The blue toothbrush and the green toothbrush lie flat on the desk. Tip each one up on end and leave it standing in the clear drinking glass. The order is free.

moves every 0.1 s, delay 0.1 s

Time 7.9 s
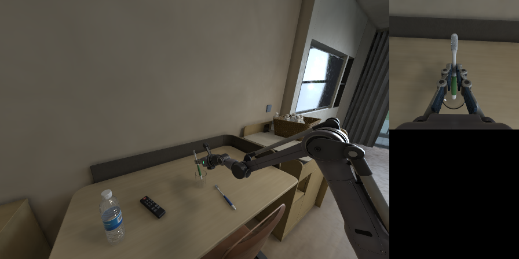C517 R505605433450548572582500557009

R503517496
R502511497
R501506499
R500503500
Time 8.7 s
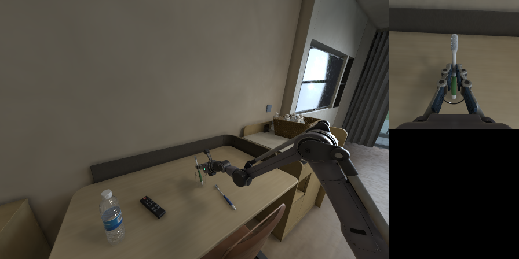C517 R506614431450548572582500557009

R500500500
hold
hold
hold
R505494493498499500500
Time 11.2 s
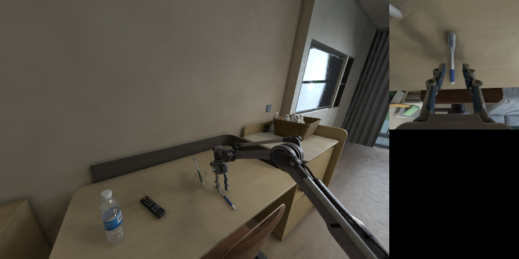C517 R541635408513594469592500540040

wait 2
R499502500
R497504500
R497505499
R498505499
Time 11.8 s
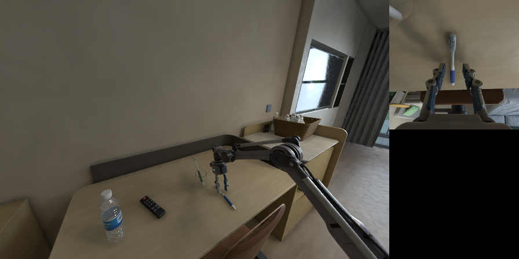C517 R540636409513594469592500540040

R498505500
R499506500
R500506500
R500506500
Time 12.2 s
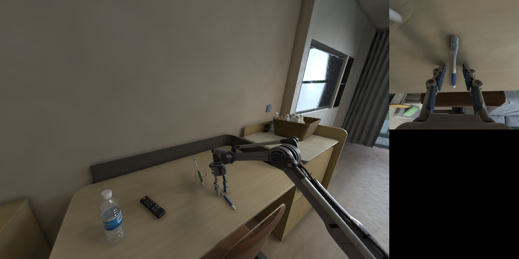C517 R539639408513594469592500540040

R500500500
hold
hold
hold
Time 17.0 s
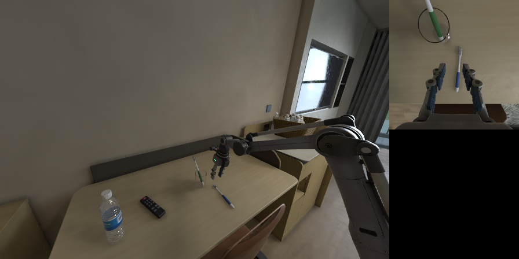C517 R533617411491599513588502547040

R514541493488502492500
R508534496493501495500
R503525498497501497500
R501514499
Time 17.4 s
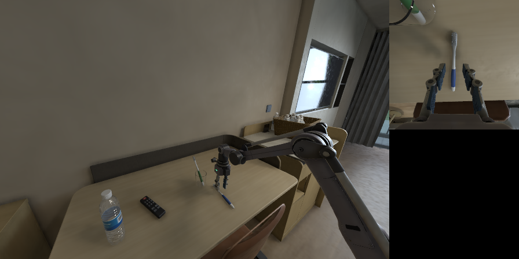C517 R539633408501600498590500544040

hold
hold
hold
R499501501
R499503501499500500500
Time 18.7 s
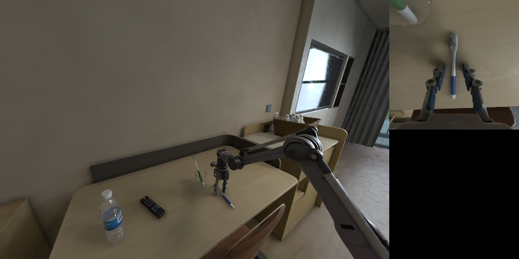C517 R538640409502600496590500543040

hold
hold
hold
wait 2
R500500500500500500460
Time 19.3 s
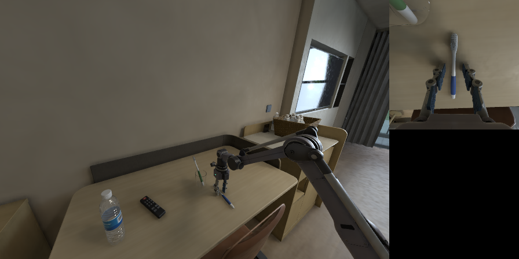C517 R538640408502600496590500544040

hold
R499501500
hold
hold
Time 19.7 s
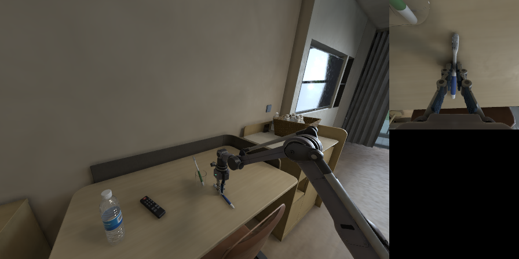C517 R538640409502600496590500543009

hold
R499491500500500501500
R499479501501500501500
R498468503504499503500
R495461505507499505500
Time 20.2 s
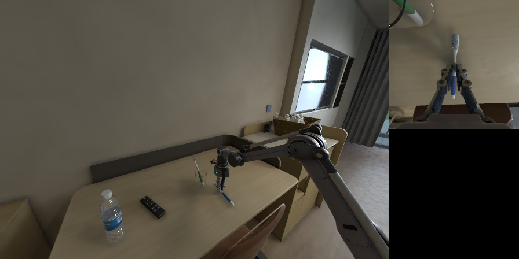C517 R538634409501600498590501544009

R492457507512499508500
R489456509516498510500
R487457512519498512500
R484460514522498514500
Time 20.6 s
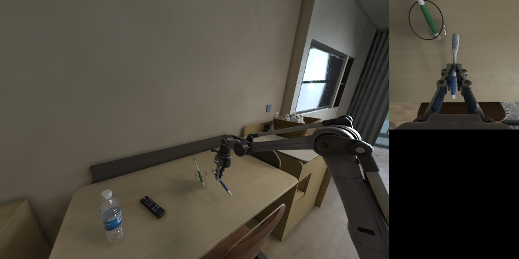C517 R534615412488598517588503546009

R482463516524497515500
R482465517525497515500
R481468518526497516500
R479470519527498516500
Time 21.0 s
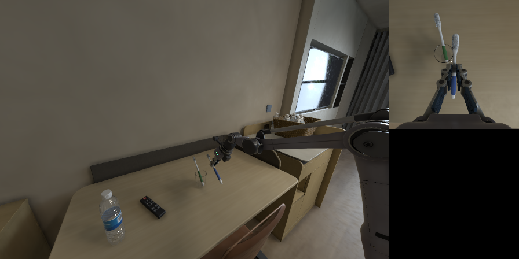C517 R526599419466581548585505552009

R479473520528498515500
R478477520527498515500
R479484520525499514500
R482492517522499512500
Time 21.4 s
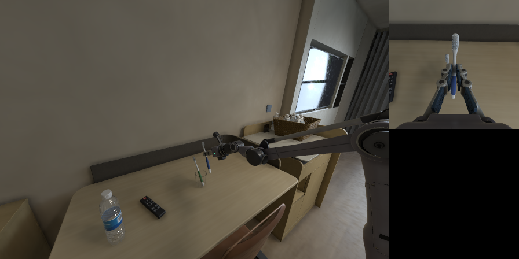C517 R517588428449547572583503556009

R488504510516499509500
R494512505510500505500
R498510502504500502500
hold
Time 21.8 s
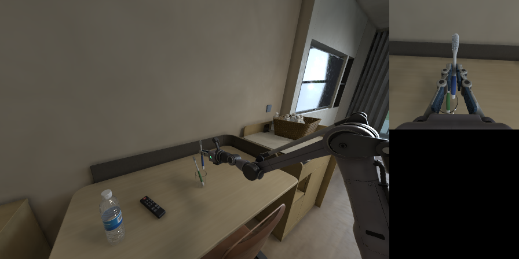C517 R512590432444524580582500557009

hold
hold
R500509500
R499519499
R500526498
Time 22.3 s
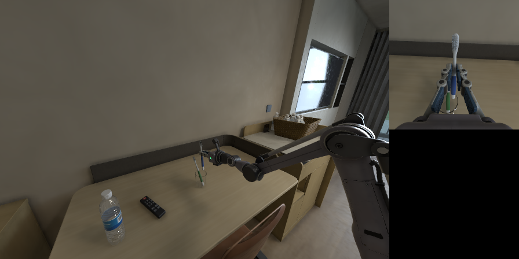C517 R512591432444525579582500557009

R501531497
R501532498
R501530499
R501524499
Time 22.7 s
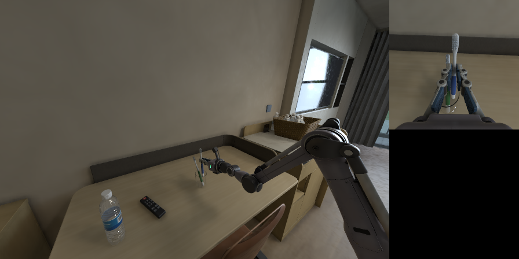C517 R512604431444524580582500557009

R501517499
R500511500
R500506500
hold
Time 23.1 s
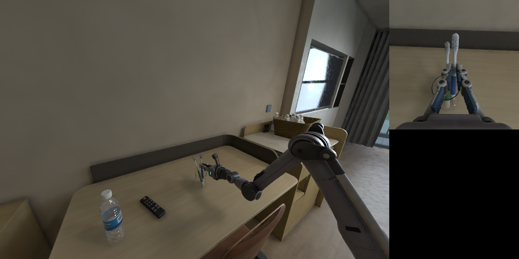C517 R512612431444524579582500557009

hold
R500500500
hold
R500500500500500500531
hold
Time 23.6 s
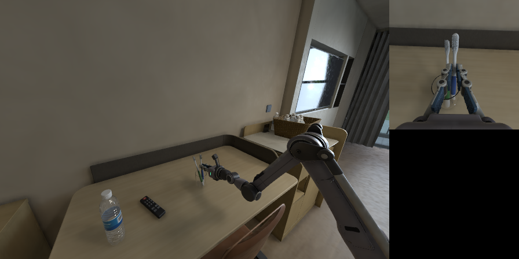C517 R512613431444525579582500557010

hold
hold
hold
hold
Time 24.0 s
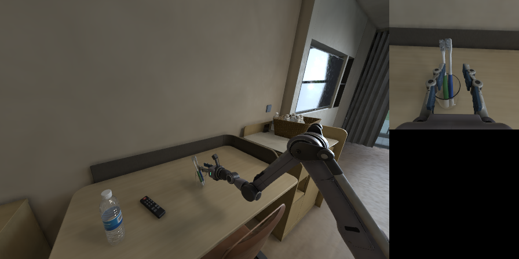C517 R512613430444525579582500557040

R505493493
R510485486
R515478479
R517472476
R517470475
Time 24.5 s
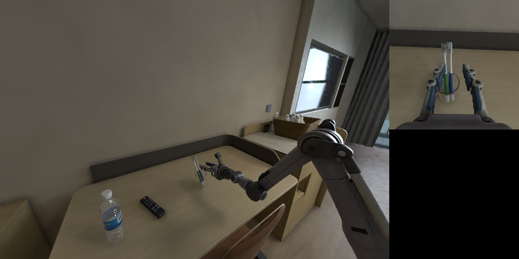C517 R516607425444525579582500557041

R515470477
R511475483
R508482489
R504490494
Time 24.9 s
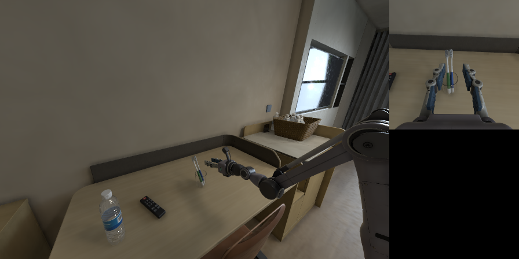C517 R523595415444525579582500557040

R501496498
hold
hold
hold
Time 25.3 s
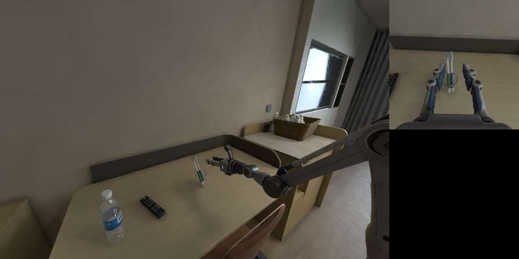C517 R524592414444525579582500557041

hold
hold
hold
hold
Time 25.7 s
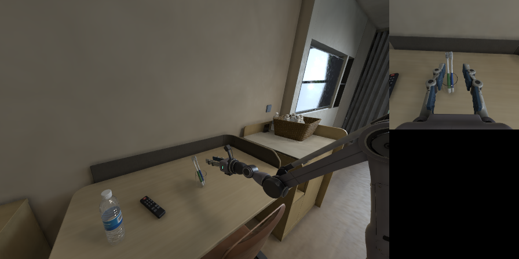C517 R524592414444525579582500557041

hold
hold
hold
hold
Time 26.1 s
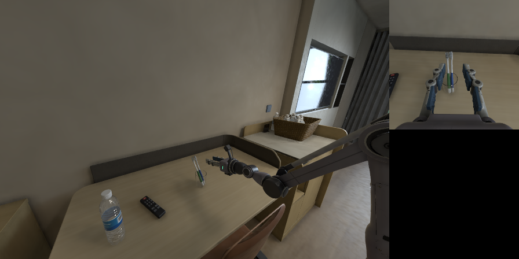C517 R524592414444525579582500557041

done
